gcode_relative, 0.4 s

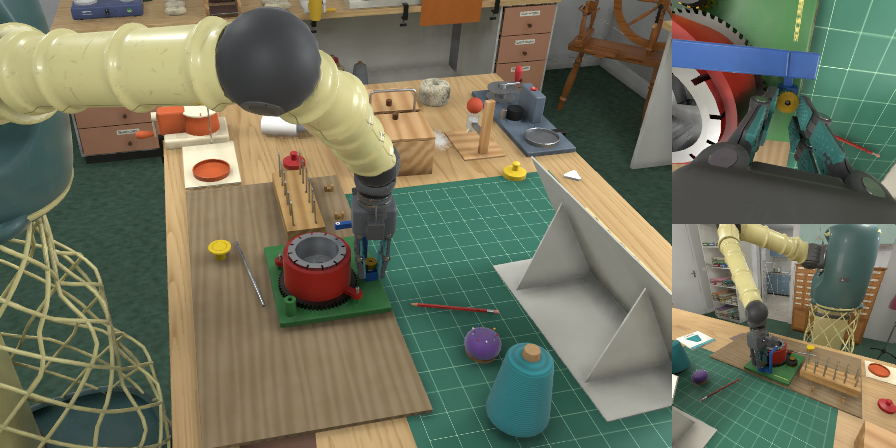R 682 -341 74, 0 0 -100, 94 -34 0, 26. Base. Camera 218 -1276 919, 31 75 -58, 92 -38 0

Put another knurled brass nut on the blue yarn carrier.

G91 G1 X-0.5 Y0.0 Z1.0 A0.1 B-0.3 C0.0 S40.8
